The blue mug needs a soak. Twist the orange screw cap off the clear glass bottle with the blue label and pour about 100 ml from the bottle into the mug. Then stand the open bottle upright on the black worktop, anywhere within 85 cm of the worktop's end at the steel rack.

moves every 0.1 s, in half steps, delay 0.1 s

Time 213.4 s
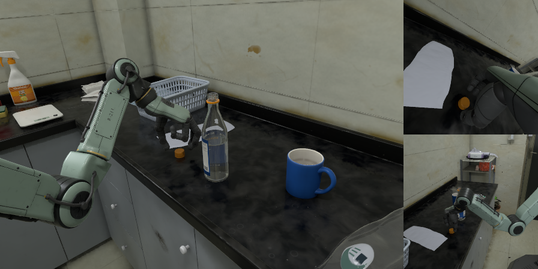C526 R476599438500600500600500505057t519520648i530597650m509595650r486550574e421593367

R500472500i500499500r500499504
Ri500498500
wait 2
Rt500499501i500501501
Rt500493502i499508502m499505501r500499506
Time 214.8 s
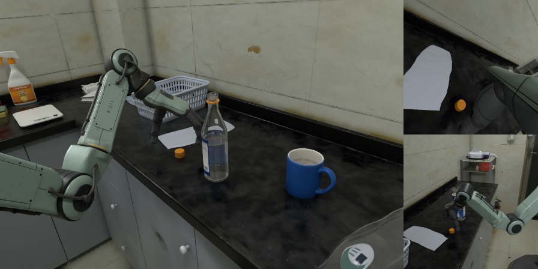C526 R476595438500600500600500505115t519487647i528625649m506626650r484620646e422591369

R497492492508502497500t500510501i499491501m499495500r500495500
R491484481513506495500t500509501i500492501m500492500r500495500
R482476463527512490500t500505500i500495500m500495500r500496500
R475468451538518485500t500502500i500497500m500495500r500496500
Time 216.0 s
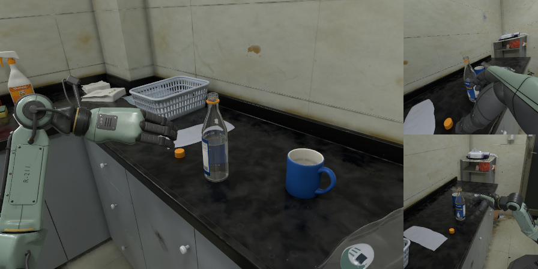C526 R465576409545559567588483456096t520499649i527613650m505614650r484614645e402614328

R538518456547522480500
R555530462544522481500
R563536465543520483500
R566540467541518484500
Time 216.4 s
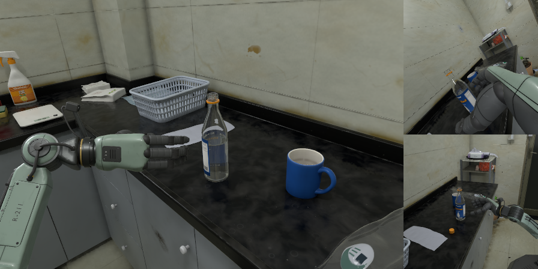C526 R475579400562526574578490438097t519498648i527613650m505614650r484614645e397617307

R565540471536518484500
R550530477527514489500
R533520487519510493500
R516510494
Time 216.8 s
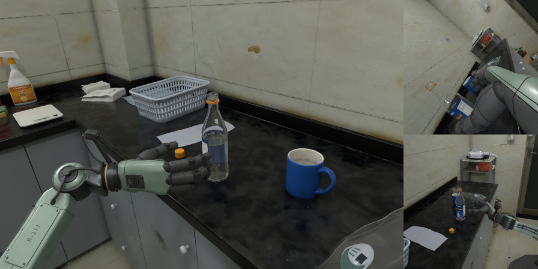C526 R487585394571502570570499429097t519498648i527613650m505614650r484614645e395617301

R505504498503502499500
hold
hold
R504500506t500504500i500498500m500498500r500498500
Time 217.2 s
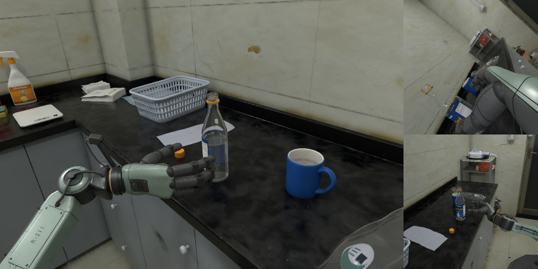C526 R489586394572499569569500428097t519498648i527613650m505614650r484614645e395617301

R512502512t500504501i500499500m500499500r500496500
R521504521t500510501i500495501m500497500
R528506529t500501500i500498500
R534506536t500504500i500498500m500499500
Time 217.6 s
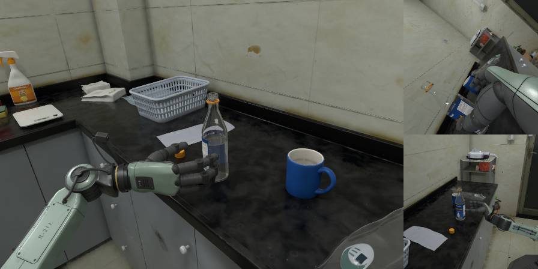C526 R492586397573499569569500427087t520505649i527610650m505612650r484611645e397617304

R539508540t500497499i500501499m500499500
R542508542497500501500
R542508542t500497500
R536506537
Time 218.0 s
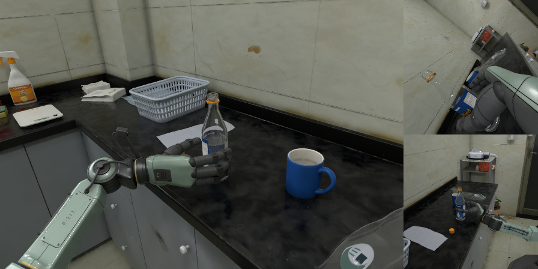C526 R501588407572500569569500428088t520503648i527610650m505611650r484611645e401617314

R529506531
R521504521
R514502513
R506500507
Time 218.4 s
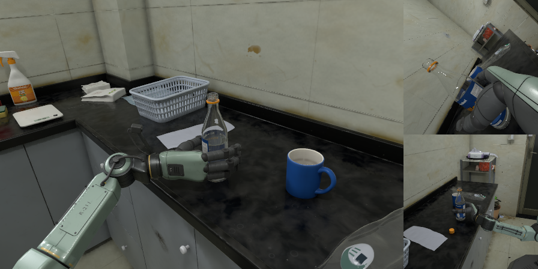C526 R507589413573500569569500427089t520502649i527610650m505610650r484611645e406615322

hold
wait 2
Rt500503500i500495500m500497500r500496500
Rt500504500i500493500m500495500r500495500
Rt500504500i500493500m500495500r500495500
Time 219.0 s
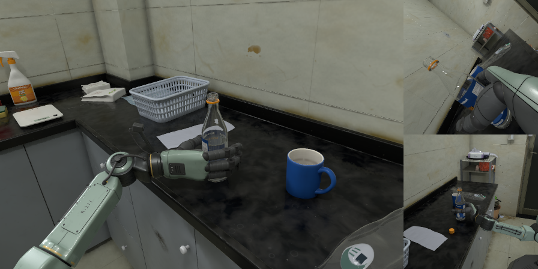C526 R507589413572500569569500428088t520503649i527609650m505610650r484610645e406615323

Rt500504500i500494500m500495500r500495500
Rt500504500i500494500m500495500r499495500
Rt500504500i500494500m500495500r499495500
Rt500504500i500494500m500495500r500495500
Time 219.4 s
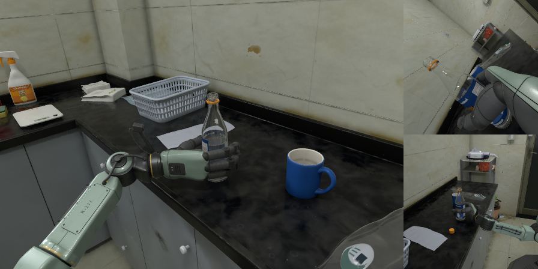C526 R507589413572500569569500428075t520508649i527600650m505603650r484603645e406615323

Rt500504500i500495500m500495500r500495500
Rt500504500i500495500m500495500r500495500
Rt500504500i500496500m500495500r500495500
Rt500504500i500496500m500495500r500495500
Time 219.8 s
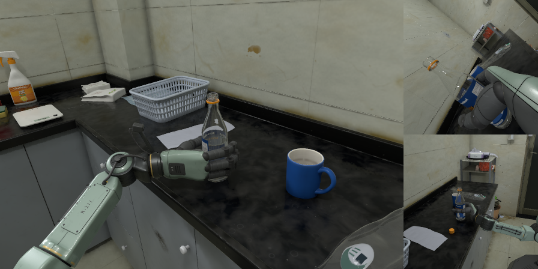C526 R507589413572500569569500428064t520512649i527593650m505597650r484597645e406615323

Rt500504500i500496500m500495500r500495500
Rt500505500i500496500m500495500r500495500
Rt500505500i500500501m500495500r500495500
R500500500t500505500i500502500m500495500r500495500
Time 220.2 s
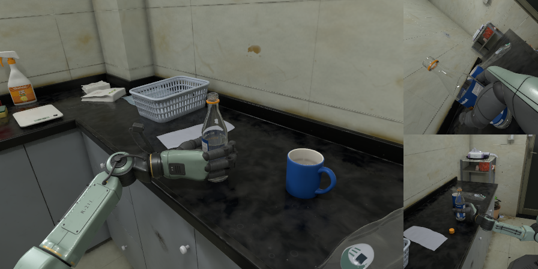C526 R507589413573500569569500427053t520517649i527589650m505590650r484590645e406615323

Rt500505500m500495500r500495500
Rt500505500m500495500r501500500
Rt500505500m500495500r500501500
Rt500505500m500495500
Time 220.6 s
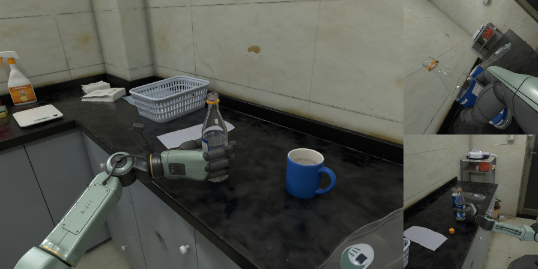C526 R508589413572500569569500428045t520524649i527591650m505584650r484587646e406615323

Rt500505500m500499500
Rt499500500m500499500
Rt500511497i500494499m500496498r500498499
Rt502523494i500487498m500492497r500496499
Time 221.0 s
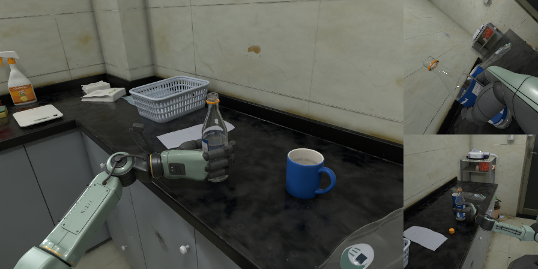C526 R507589413572500569569500428038t520528649i527590649m505582650r484588645e406615323

Rt503531490i500483497m500489496r500495499
Rt502527492m500489496r500495499
Ri500485497m500489496r501494499
Ri500484497
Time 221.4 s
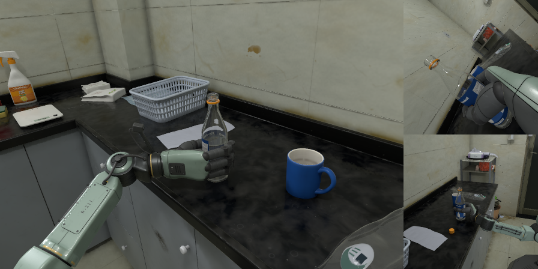C526 R507589413573500569569500427031t520534647i527587649m505580649r484586645e406615323

Ri500485497
hold
hold
hold
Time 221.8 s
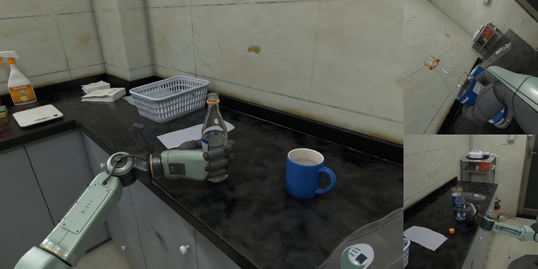C526 R507589413572500569569500428030t520534647i527586649m505579649r484586645e406615323

hold
R501492498
R502484496
R505470489499502502500
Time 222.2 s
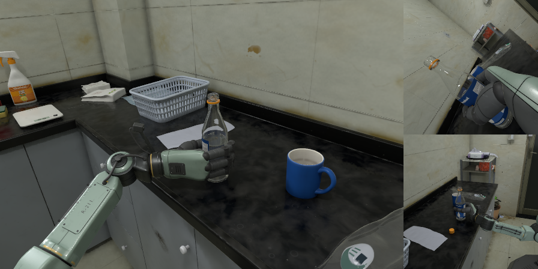C526 R508589413573501569569500427030t519534647i527586649m505579649r484586645e406615323

R510462478497502501500
R521460459493502501500
R532466440489502504500
R542474425487502505500
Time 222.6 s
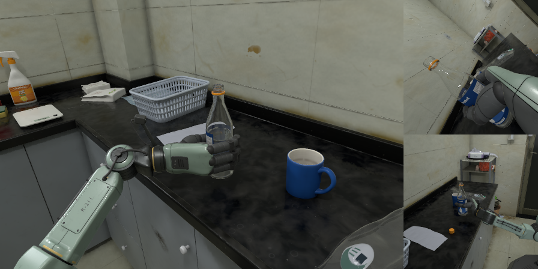C526 R512582406574504568568498426029t519534647i527586648m505579649r484585645e407615322

R548480416485504504500
R550484413483504503500
R548486412482504505500
R548488412481506507500
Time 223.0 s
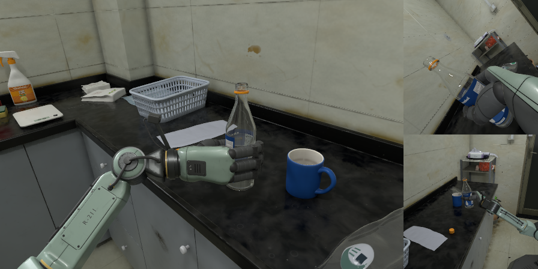C526 R523579388574514565567492426029t519534647i527586648m505579649r484585645e407616317

R550490413480506506500
R552494414478506505500
R550494413478506505500t504524494r500494499
R549494415477506507500
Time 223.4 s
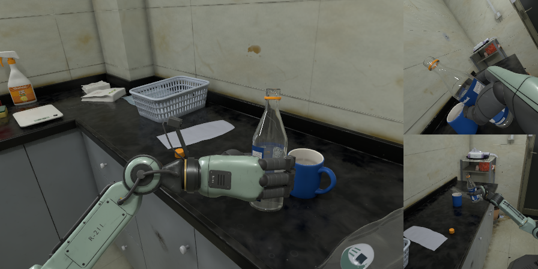C526 R534579369576526560565483426029t519534647i527586648m505579649r484585645e409616314

R548496416474506508500
R540498428470506508500
R533500445467506509500
R521504464464504512500
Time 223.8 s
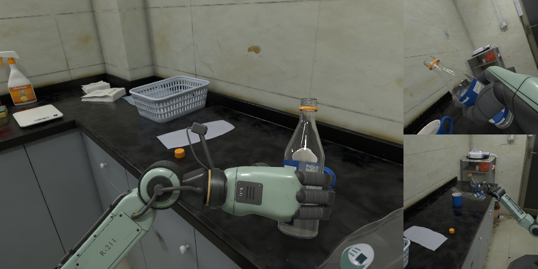C526 R544579351576542551564471428029t520534647i527586648m505578649r484584645e414615313

R511510481458502514500
R504512495458502514500
R502512505458502514500
R502514510460500514500
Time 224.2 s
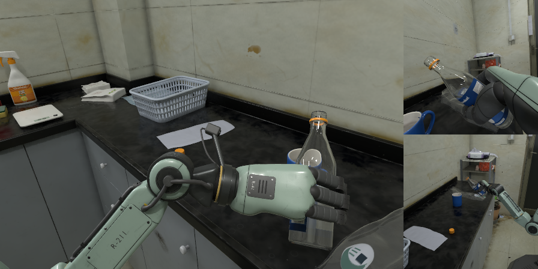C526 R547583347571561534566457438029t520534647i527586648m505578649r484584645e420614315

R501514512463500513500
R500512509465500513500
R500512509468500512500
R501508507473500510500
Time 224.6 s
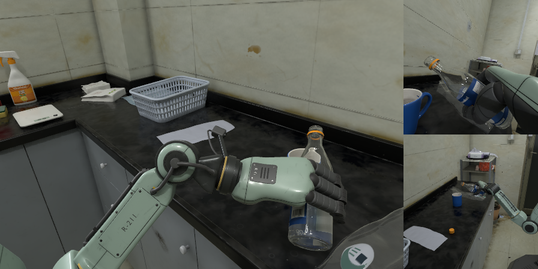C526 R547588349565575515570448452029t521534647i527586648m505578649r484584645e424613319

R500506504476498509500
R499502502479498508500
R497500501483500508500
R497498501489500504500
